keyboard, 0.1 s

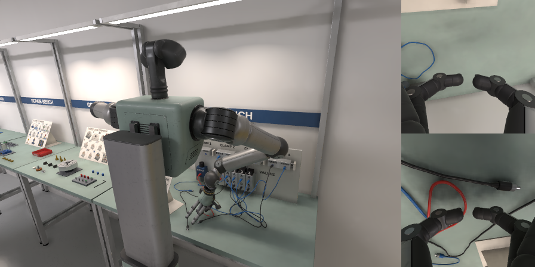R -21 772 995, -21 97 15, -72 -5 -69, 11, tips 0 -15 129, 23 102 129, 0 14 131, -23 102 129. L -340 592 1383, 5 100 5, -67 0 75, 11, tips 0 15 129, 23 -103 129, 0 -14 130, -23 -103 129. Base. Camera 793, -2 31 95, 100 5 0

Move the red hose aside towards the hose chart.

R> a1 f3 x1
